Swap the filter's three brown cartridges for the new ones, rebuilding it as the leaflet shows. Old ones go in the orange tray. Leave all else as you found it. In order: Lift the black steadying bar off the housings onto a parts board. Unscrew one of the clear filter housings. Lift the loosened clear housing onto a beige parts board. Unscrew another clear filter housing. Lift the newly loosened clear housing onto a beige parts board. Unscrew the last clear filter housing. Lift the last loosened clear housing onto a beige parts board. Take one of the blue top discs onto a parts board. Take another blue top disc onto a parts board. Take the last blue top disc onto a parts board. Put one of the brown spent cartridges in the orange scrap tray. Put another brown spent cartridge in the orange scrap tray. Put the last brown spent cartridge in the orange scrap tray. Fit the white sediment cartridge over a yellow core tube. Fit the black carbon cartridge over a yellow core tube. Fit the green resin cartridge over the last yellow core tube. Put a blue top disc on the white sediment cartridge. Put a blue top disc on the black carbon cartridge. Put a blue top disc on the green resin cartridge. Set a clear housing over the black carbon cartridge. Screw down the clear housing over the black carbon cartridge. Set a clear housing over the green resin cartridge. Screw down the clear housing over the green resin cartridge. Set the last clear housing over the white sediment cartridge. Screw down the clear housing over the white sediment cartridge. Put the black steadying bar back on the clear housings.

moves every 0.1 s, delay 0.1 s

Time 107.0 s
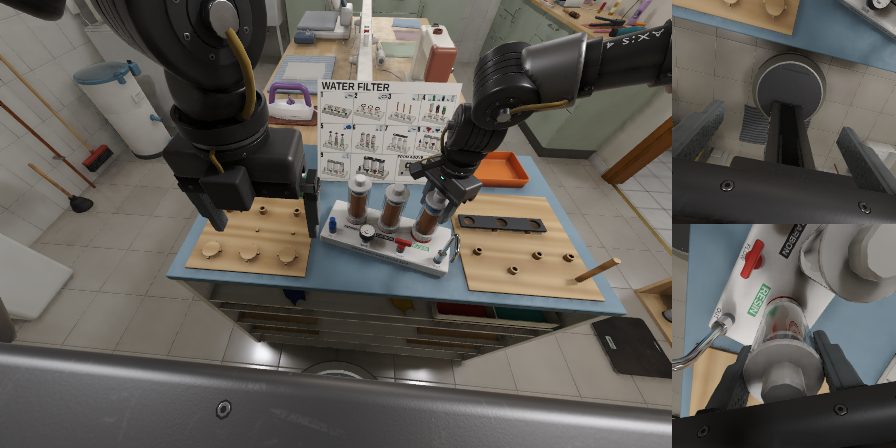C554 R558612341499600500452500588056e602512308 L478564295500600500600500491110e416486309

R500497499499485500500
R499499499500494500500
hold
hold
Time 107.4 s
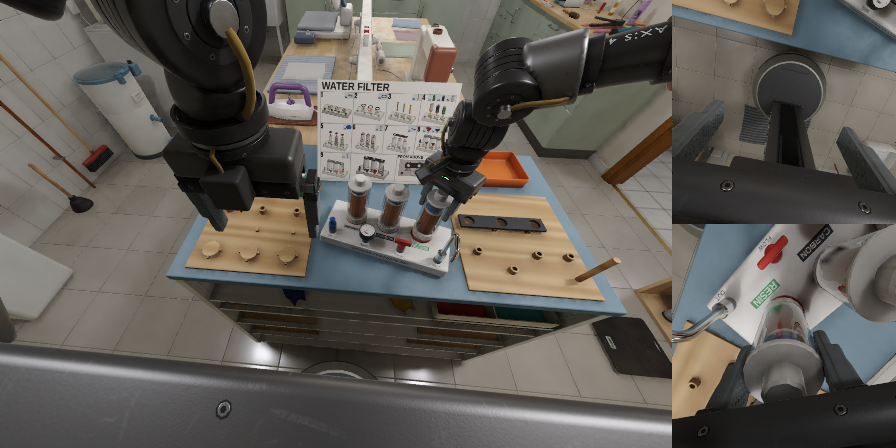C554 R559611342500600499436500577056e602512309 L478563295500600500600500491110e416486309

hold
hold
R500498500
R500496500
R500491500
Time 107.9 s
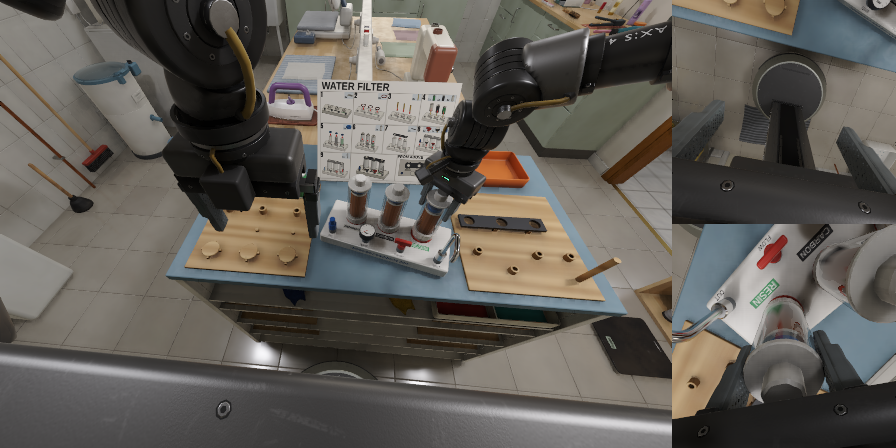C554 R558611342500600499436500577056e602512308 L478563295500600500600500491110e415486309

R499486499
R499480499
R500474499500500499500
R500469500
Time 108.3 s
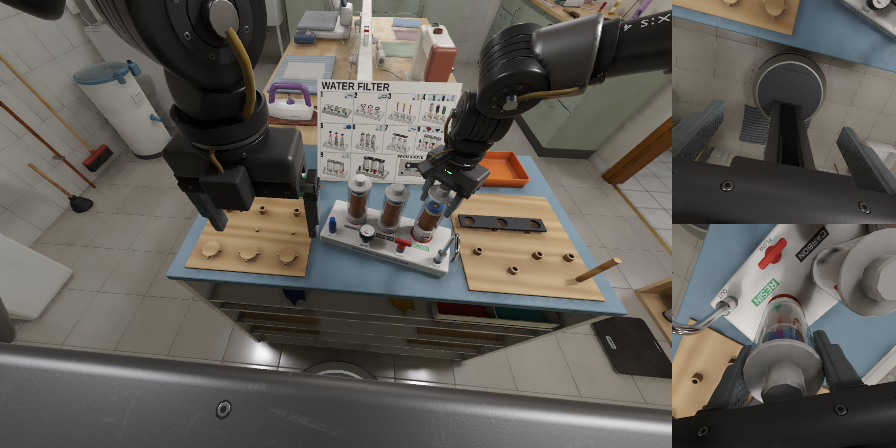C554 R558606341499600499436500577056e602509307 L478563295500600500600500491110e415486309

R500467500
R500466500
R500466500
R501466500
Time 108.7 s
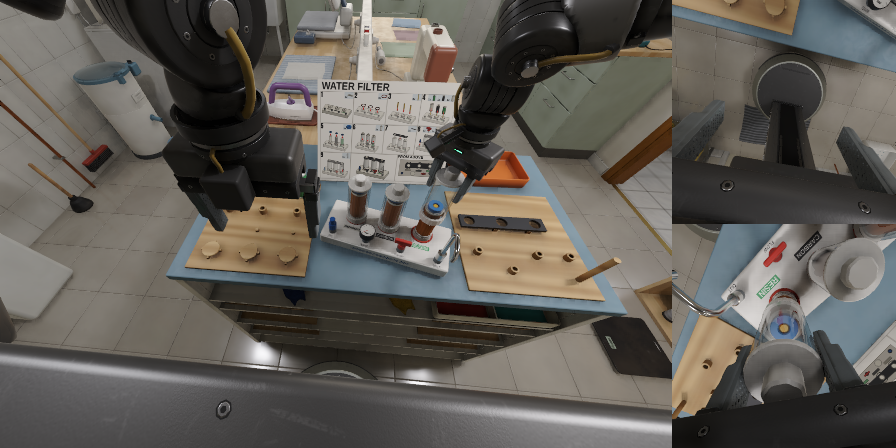C554 R558593342500600500436500577056e602501303 L478563295500600500600500491110e416486309

R500467500
R503469499500502500500e498481486
R506472497500504500500
R515480493500507500500
